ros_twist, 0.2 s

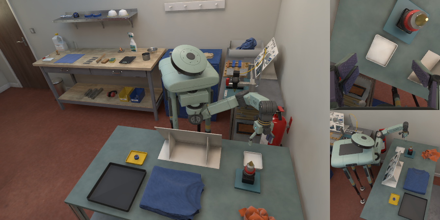R 654 259 1071, 0 0 -100, 1 -100 0, 100. Base. Camera 1422 -311 1977, -80 6 -59, 15 98 -11

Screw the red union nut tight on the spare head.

finished: true
